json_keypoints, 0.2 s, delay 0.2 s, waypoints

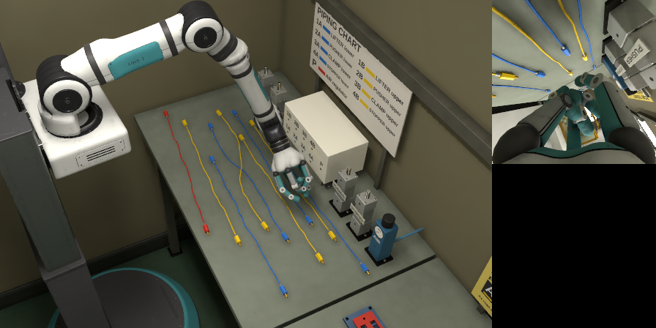R 602 -270 102, 5 -73 -68, 4 -68 73, 16, tips 0 31 92, 15 -5 147, -1 -5 126, 8 -11 109, -15 -5 147. Base. Camera -77 -1137 1398, 34 60 -73, 87 -49 0
{"arm": {"points": [596.6, -182.5, 184.3, 601.5, -257.3, 88.8, 603.0, -282.2, 115.3], "thumb": [0.0, 30.7, 92.0], "index": [15.3, -5.2, 146.8], "middle": [-0.6, -4.5, 126.0], "ring": [7.5, -10.9, 108.7], "little": [-15.2, -5.2, 146.8]}, "base": [0.0, 0.0, 0.000]}

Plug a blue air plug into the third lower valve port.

{"arm": {"points": [621.8, -197.1, 138.6, 617.4, -267.9, 39.1, 615.6, -299.1, 71.7], "thumb": [0.0, 28.2, 99.6], "index": [15.2, -5.2, 147.3], "middle": [-8.4, -11.3, 113.1], "ring": [12.5, -17.1, 95.2], "little": [-15.2, -5.2, 147.3]}, "base": [-0.1, -0.4, 0.000]}
